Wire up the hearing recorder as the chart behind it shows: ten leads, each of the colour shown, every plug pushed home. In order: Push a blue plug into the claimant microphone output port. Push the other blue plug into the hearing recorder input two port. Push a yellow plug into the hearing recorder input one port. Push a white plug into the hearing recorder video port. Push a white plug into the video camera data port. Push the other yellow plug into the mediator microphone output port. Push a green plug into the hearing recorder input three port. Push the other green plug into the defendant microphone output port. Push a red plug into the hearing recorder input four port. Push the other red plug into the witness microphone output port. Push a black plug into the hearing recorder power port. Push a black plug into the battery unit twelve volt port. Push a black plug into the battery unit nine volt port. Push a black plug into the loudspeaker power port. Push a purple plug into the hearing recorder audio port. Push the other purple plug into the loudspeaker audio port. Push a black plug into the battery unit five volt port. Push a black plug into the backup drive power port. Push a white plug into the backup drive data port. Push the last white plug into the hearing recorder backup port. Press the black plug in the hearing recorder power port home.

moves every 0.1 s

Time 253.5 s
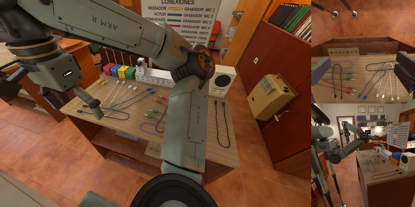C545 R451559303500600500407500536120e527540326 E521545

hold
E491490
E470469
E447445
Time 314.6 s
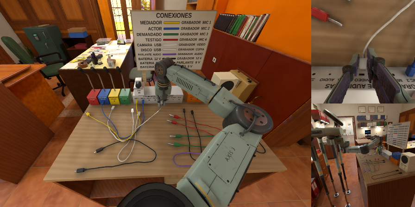C541 R511616383498599513400499494016e570570307 E500541

R501504510
R500501507
R500501505
hold
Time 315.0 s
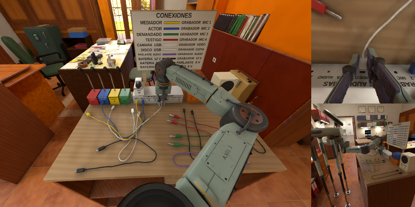C541 R511616386499599513400499495016e569571309 E500541

R500500501
hold
hold
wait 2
R500500501
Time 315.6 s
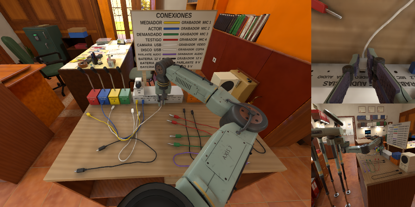C541 R511616386499599514400499495016e568571309 E500541

R501500501499500499500e498495501
R501500501
R501499502499499499500
R500500502499499500500
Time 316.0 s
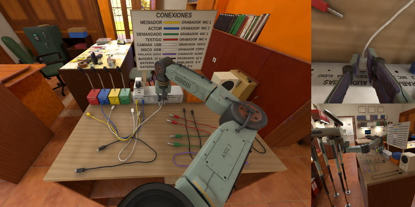C541 R511616387500599512400500494016e568569310 E500541

hold
hold
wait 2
R501500501
R501500503
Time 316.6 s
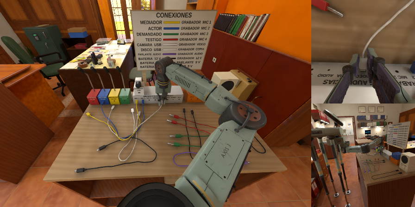C541 R511616387499599512400500494016e567569310 E500541

R500500503500501500500
R499500503
R500500503500500500500
R500500502
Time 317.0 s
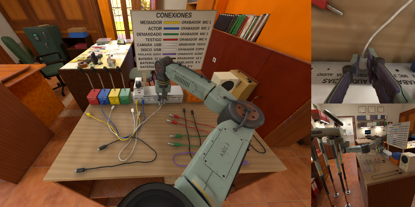C541 R511616388499599511400500494016e567569311 E500541

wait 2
R500500502
R500500503
R500500504
R500500505
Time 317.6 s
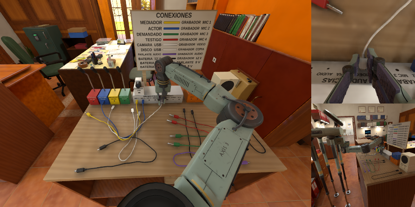C541 R511616388499599511400500494016e566570311 E500541

R500500506
R500500506
R500500507
hold
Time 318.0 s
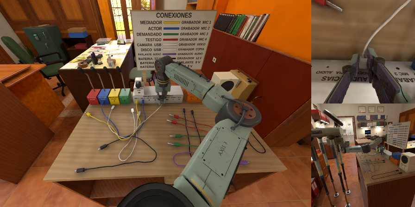C541 R511616390499599510400500494016e565570312 E500541

R500500505
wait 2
R500500504
R500500503
R500500501
R500500500
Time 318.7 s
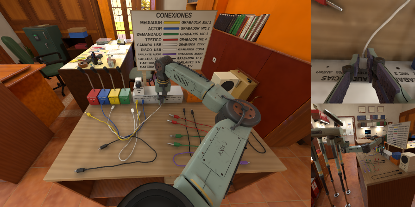C541 R511616390500599511400500494016e565570312 E500541

R500500499
hold
R500499498
hold
hold
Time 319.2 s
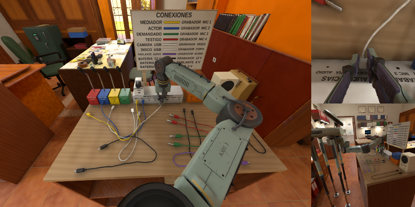C542 R511616389499599512400500494016e566570311 E500541

R500499499499500500514
R500499498499500500512
hold
hold
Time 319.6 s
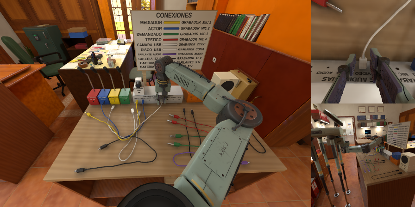C541 R511616389499599511400500494028e566570311 E500541

hold
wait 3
R500498500
R500495499
R500489498
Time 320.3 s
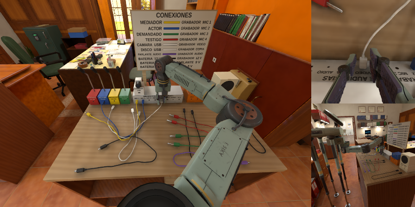C541 R511615389499599511400500494028e566569311 E500541

R500483496
R498478492e501486496
R494474488501501500500
R486477484502501500500
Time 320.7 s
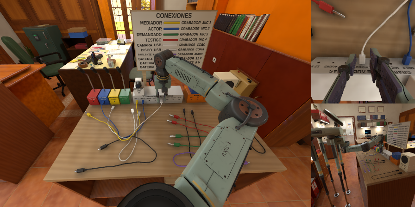C541 R510607386499599512400500495028e566565310 E500541

R477484478502501500500
R470491475502502500500e499491498
R466494476503502500500
R464496480503502500500
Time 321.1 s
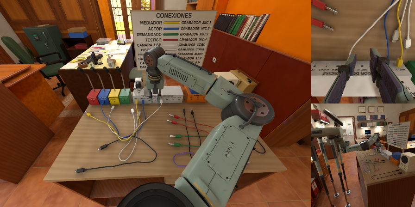C541 R499602376500599516400501497028e566561309 E500541

R462497485502502501500e487492510
R459499490
R459500495501501500500
R459500498502501500500
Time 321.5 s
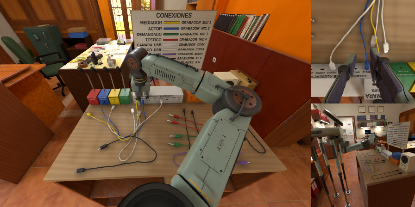C541 R482601372500598518400500499028e558558315 E500541

R458500500502501500500e473493519
R459500500501501500500
R458500500501501500500
R458501501502501501500e468495517
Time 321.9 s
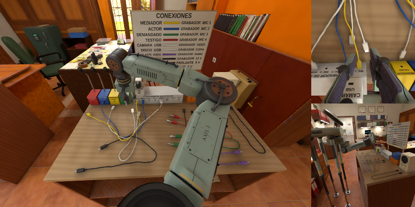C541 R465601371501598520400501501028e546556323 E500541

R458503503
R459506505
R461510508501500500500
R464513511501501500500e467503513
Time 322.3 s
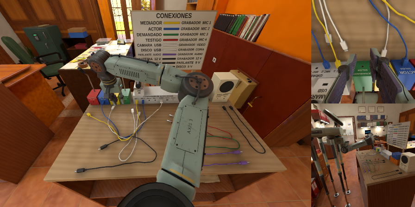C541 R448604373501598522400501502028e532556330 E500541

R466514513
R472513513
R476512511
R482508509
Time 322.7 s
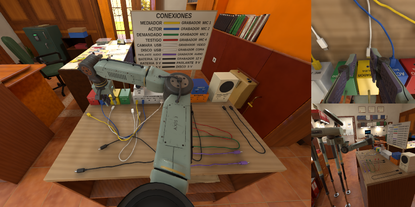C541 R436609378501598522400501503028e519559334 E500541

R488505506
R494503504
hold
hold
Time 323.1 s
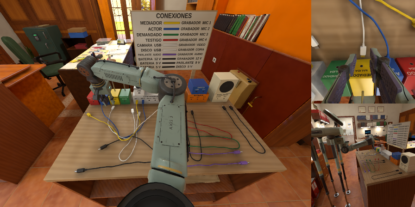C541 R432611380501597522400500503028e516560335 E500541

hold
R500502500
R500504500
R500509500500502500500e501500500
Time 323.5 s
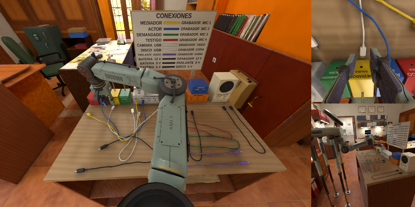C541 R432612380501597522400500503028e516560335 E500541

R500512500
R500517500500503500500
R500520500
R500519499500502501500
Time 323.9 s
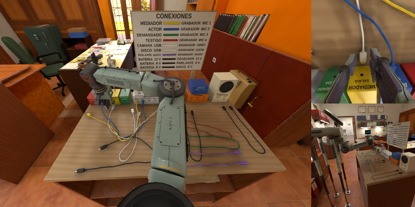C541 R432619380502597522400500506028e516563336 E500541

R500515499
R500511500
R500506500
R500503500
